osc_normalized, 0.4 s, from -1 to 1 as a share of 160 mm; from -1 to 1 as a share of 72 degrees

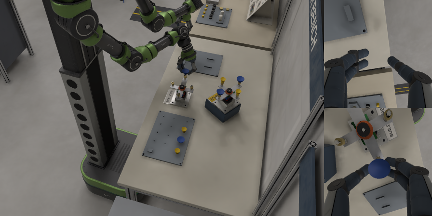R 384 252 158, -4 -5 -100, -96 28 2, 24, tips 0 -20 144, 12 21 146, -12 19 146. L 233 668 121, -1 0 -100, -98 22 1, 36, tips 0 27 145, 12 -26 147, -12 -26 146. Base. Camera 709 -1020 1374, -22 61 -76, 94 35 1

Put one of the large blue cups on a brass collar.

[0.001, 0.003, -0.035, -0.005, 0.002, 0.000, 0.87, 0.000, 0.000, 0.000, 0.000, 0.000, 0.000, 0.000, 0.000, 0.000, 0.000, 0.000, 0.000, 0.000, 0.000, 0.000, 0.43, 0.000, 0.000, 0.000, 0.000, 0.000, 0.000, 0.000, 0.000, 0.000, 0.000, 0.000, 0.000]
